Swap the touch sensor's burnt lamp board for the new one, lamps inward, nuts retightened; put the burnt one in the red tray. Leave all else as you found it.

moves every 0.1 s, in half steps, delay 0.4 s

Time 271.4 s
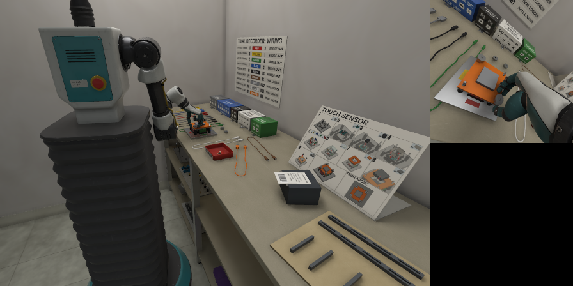C524 R470615570500600500596500529032t515523625i524570626m506569625r490541559l479539554e445590486

R498492500502382500500r500500502
R495494503502382502500l500500501
R495496503500388502500r500499501
R496498501500390502500
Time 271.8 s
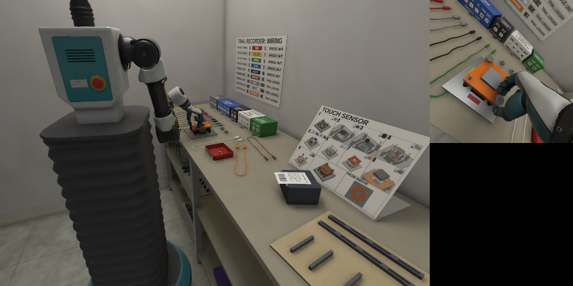C524 R471615570500600500577500564031t515523625i523569625m506570625r490541564l479539558e456590475

R496498499500396502500
R498500498500402502500m501501501
R500500500500406502500
R500500502500410502500
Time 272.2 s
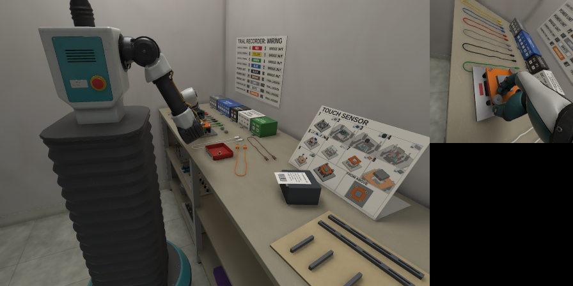C524 R470614570500600500516500599031t515523625i524570626m506570625r490541566l479539559e479582469

R500500502500412500500
R500500502500416500500
R498498502500440502500
R498496502500470502500
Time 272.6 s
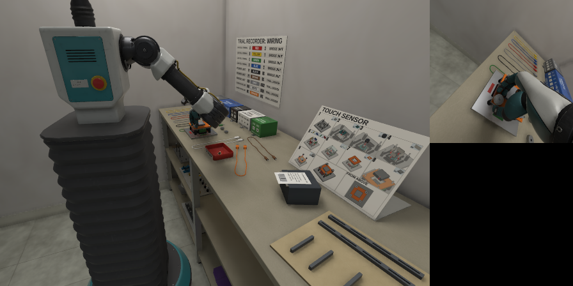C524 R470615570500600500443501582032t515523625i524570626m507570626r490540566l479539560e502563474

hold
Rt500505500i500496500m500496500
Rt500506500i500494500m500494500
Rt500506500i500494500
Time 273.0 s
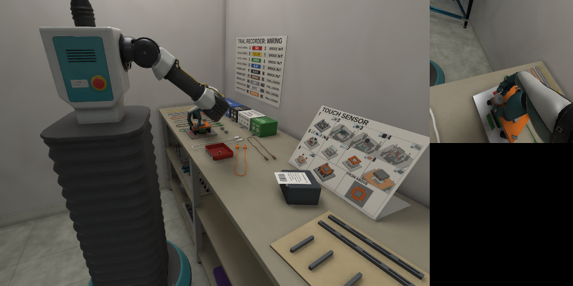C524 R470615570500600500411500546031t515523625i524570626m507570626r490540566l479539560e500564483

Rt500506500i500494500m500494500
Rt500500499i500494500m500494500
Ri500499499m500494499
Rt500507499i499497499m499498499
